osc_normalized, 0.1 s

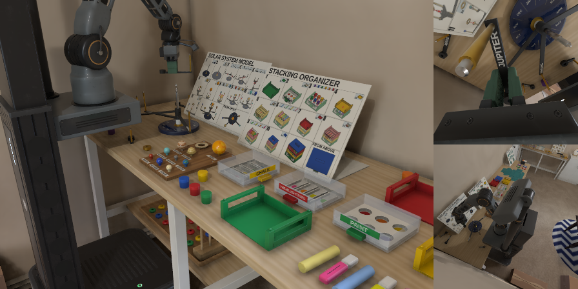R 437 117 983, 0 1 -100, -59 -80 0, 12. Base. Camera -354 -1303 1285, 54 76 -37, 81 -58 -2

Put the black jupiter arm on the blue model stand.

[-0.022, -0.125, -0.004, 0.001, 0.003, -0.087, 1.00, 0.000, 0.000, 0.000]
